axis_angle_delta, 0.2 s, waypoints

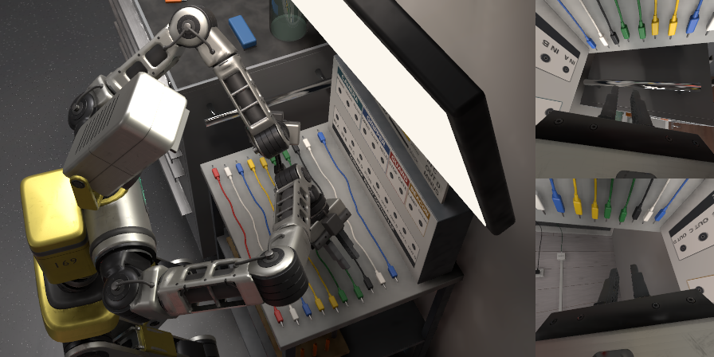R 493 -204 153, 40 -62 -67, 84 54 0, 22. L 454 183 152, 27 69 -67, -93 37 0, 22. Base. Camera 123 -915 1603, 15 54 -83, 96 -28 -1

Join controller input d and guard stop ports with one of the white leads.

right position: 2.4 0.3 -3.1; rotation: -0.01 -0.03 -1.00 8.9
left position: 2.2 0.6 -3.1; rotation: -0.01 0.01 1.00 8.5
base: 0.0 0.0 0.0
